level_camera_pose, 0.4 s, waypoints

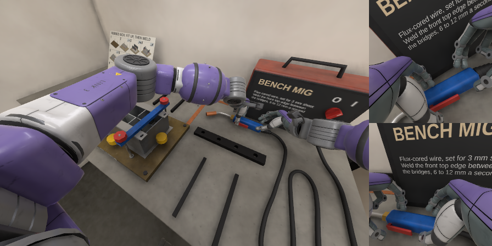R 329 388 379, -47 79 40, 58 -7 81, 41, tips 15 18 124, 23 75 126, 5 73 126, -10 40 66. L 256 398 425, 14 99 -2, -57 6 -82, 55, tips 15 -12 124, 23 -79 125, 6 -85 126, -10 -40 66. Base. Camera 439, 0 71 70, 100 0 0
R582597345453579540558493581041t500500500i500500500m500500500r500500500 L564600356514599498443506418055t500500500i500500500m500500500r500500500 B500500500

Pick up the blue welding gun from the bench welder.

R583599346457579543558487581046m500508501 L565599358518598503443513419043t500495499i500502500m500505499r500500498
